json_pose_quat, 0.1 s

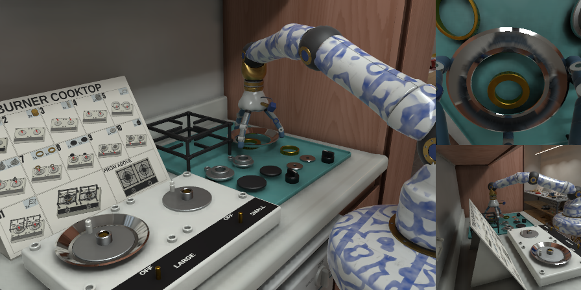R 645 -250 42, 0 0 -100, 74 67 0, 142, tips 0 -90 142, 77 44 143, -75 43 144. Base. Camera -45 715 472, 61 -71 -36, -76 -65 -2
{"arm": {"position": [0.645, -0.250, 0.042], "rotation": [0.003, 0.403, 0.915, -0.001], "gripper": 0.142, "thumb": [0.000, -0.090, 0.142], "index": [0.077, 0.044, 0.143], "middle": [-0.075, 0.043, 0.144]}, "base": [0.000, 0.000, 0.000]}

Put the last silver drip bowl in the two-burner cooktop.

{"arm": {"position": [0.618, -0.242, 0.074], "rotation": [0.002, 0.405, 0.914, -0.001], "thumb": [0.000, -0.084, 0.144], "index": [0.067, 0.039, 0.147], "middle": [-0.066, 0.038, 0.148]}}
